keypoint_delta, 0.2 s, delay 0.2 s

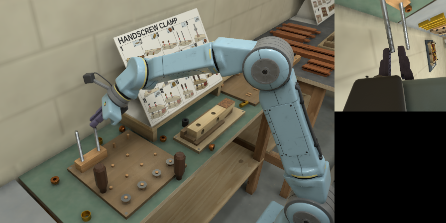R -206 510 695, -72 68 -16, 20 -1 -98, 14. Base. Camera 665, 0 57 82, 100 0 0

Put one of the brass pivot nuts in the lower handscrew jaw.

R505490505498500512503500489 B500500500
